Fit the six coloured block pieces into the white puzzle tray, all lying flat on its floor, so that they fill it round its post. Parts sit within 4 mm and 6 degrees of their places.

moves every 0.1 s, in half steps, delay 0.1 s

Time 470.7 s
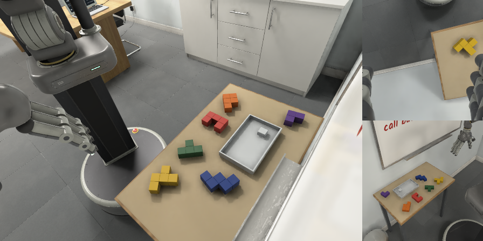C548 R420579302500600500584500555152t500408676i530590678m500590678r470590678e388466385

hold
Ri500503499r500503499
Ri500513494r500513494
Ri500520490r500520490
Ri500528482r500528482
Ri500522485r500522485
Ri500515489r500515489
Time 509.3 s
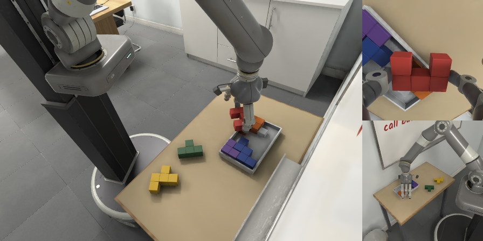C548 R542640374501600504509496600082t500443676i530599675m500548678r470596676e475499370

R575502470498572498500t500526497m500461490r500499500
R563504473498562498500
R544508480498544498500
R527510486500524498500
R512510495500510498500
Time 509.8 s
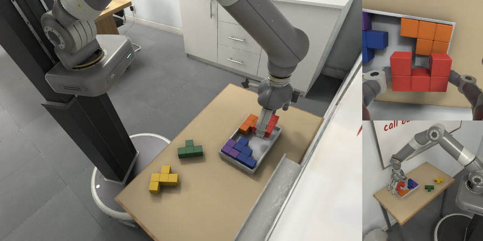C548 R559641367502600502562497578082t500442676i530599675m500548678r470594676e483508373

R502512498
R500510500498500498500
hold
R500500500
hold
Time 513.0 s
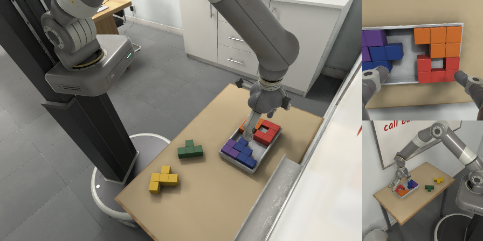C548 R545638360502600503576496565107t500432677i530621660m500562678r470621661e474498370

R390498448500532500500
R388498448500532502500t500501499i500502498r500502498
R388500450500534502500i500504496
R388500454500534502500
R388500450500532502500
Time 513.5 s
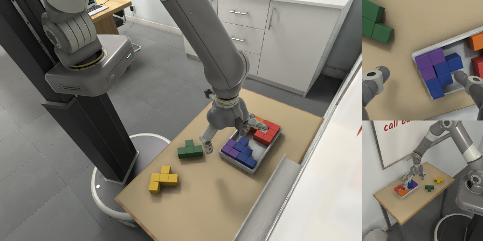C548 R513638347504600501593496537105t500435676i530622660m500563678r470624657e459487366

R388502448500532502500i500503497
R386504450500534502500
R388502452500534502500
R392500454500532502500
R399502455500528502500i500503497
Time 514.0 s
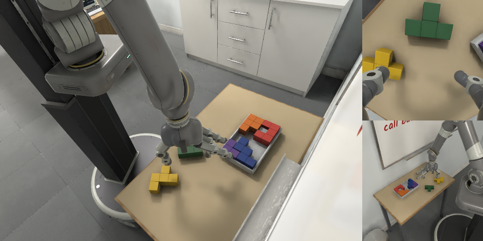C548 R482639333503600500600497505105t500435676i530621660m500563678r470625657e445481361

R419506463500522502500
R440510473500518502500
R463516485500512502500i500503497
R482520494
R494514499i500503497
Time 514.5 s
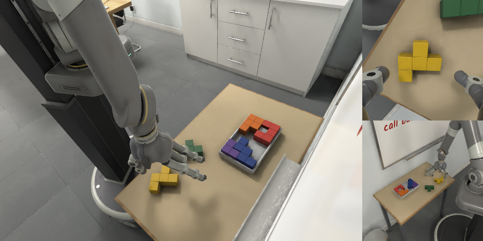C548 R467642327503600500600497491105t500434676i530619662m500563678r470625657e439481356

R500506500500500500500i500503497
Ri500503497
R500502500i500503497
hold
hold
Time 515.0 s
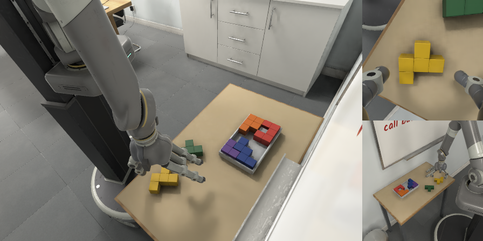C548 R467643327503600500600497491105t500434676i530616664m500563678r470625657e440482355

R500506502
R500516502i500506495
R500532500
R500542498
R500534498i500505496
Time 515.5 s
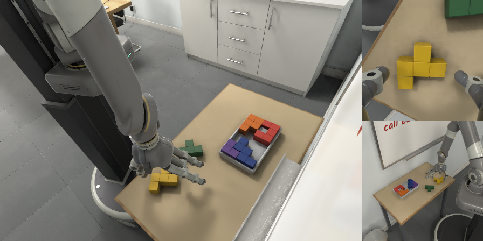C548 R467650327502600500600498491105t500434676i530618663m500563678r470625657e443487351

R500520498t500504500i500507494m500496500
R500510500t500512500m500488500
R500506500t500512500
R500504500t500510500m500489500
R500502500t500496500m500495500
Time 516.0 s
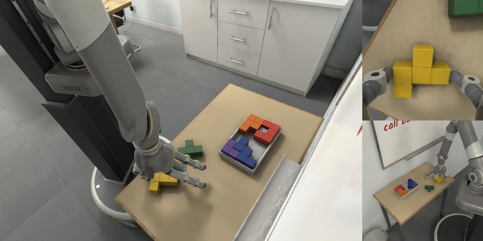C548 R467653327503600500600497491086t500443676i530625657m500553678r470625657e445489349

R500502500t500502500i500498501m500487499r500497502
Rt500512500i500495504m500472496r500493506
R500494500t500524498i500492507m500463492r500493506
R498484500t500525498i500492506m500466493r500492506
R498466502t500530496i500492506m500463491r500492506
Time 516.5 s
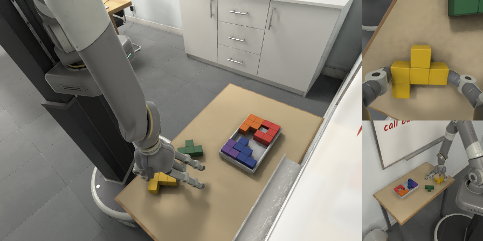C548 R467652327503600500600497491083t500442676i530618663m500548678r470618663e444488350

R500450502i500492506r500492506
R502450502i500492505m500462491r500492505
R500462502t500527497i500492505m500462491r500492505
R500480500t500526497i500492505m500463491r500492505
Rt500525497i500492505r500492505
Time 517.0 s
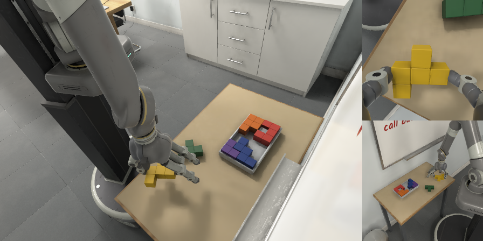C548 R467641327503600500600497491082t500443676i530606671m500548678r470606671e439481357

Ri500492504m500464492r500492504
hold
R502498502
R508494505500502500500t500524498i500496502m500465492r500496502
R519492510500506500500
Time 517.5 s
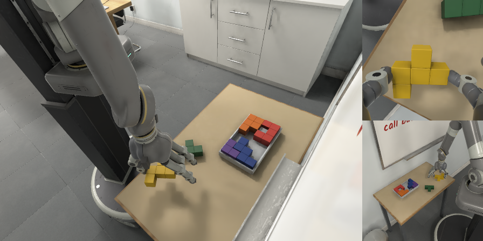C548 R468641327503600500599497490083t500443676i530598675m500548678r470597675e439480357

R542492520500510500500
R566492530500516500500
R589496542500520500500t500527497m500463491
R606500551500524500500
R616500556500526500500t500528497m500462491
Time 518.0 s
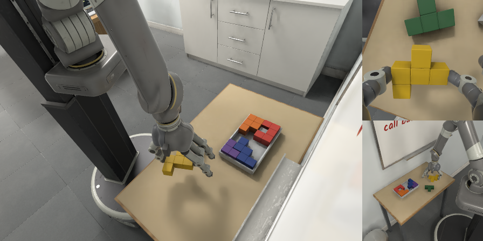C548 R488639336503600500596497473083t500442676i530595677m500548678r470594677e452482366

R618496556500526500500
R616498556500526500500
R614500554500526498500
R614500554500526498500
R612498552500526500500
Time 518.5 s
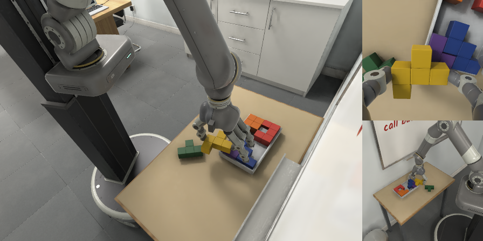C548 R521639351502600499586498449082t500443676i530595677m500548678r470594677e470489381

R600500549500522500500
R583502541500518498500
R556504529500514498500
R535508517498508498500
R517512508
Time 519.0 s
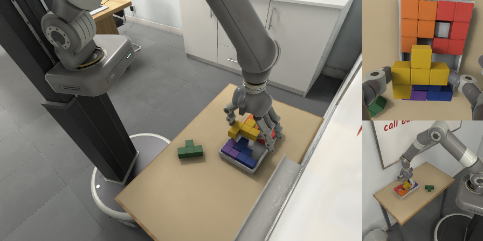C548 R541640361502600499577498436082t500443676i530595677m500548678r470594677e480497390

R506512501500502498500
R500510500
hold
hold
R498500500
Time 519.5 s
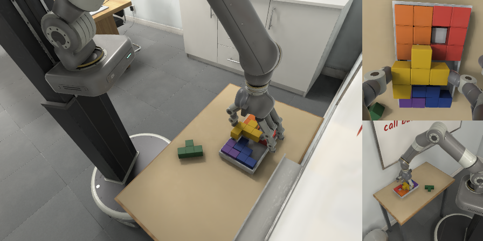C548 R542643361502600499576497435082t500443676i530595677m500548678r470594677e481498390

hold
hold
R500504500
R502508500498498500500
R502510498
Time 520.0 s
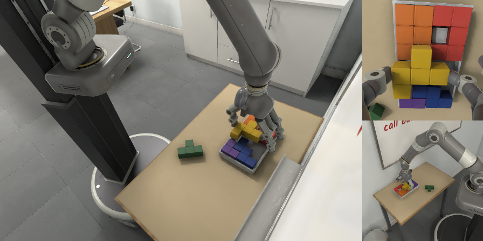C548 R542644361502600498576497435082t500443676i530595677m500548678r470594677e482499390

R500510500498500500500
R500510498
R502510498
R502510498
R500510500
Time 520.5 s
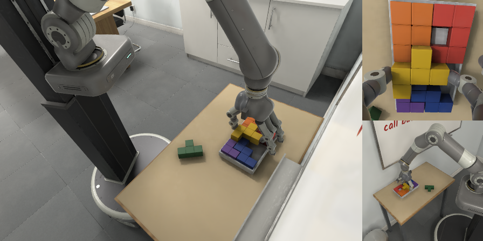C548 R542647361502600497576497435082t500443676i530595677m500548678r470594677e483501390

R500510500
R500510500
R500506500
hold
hold
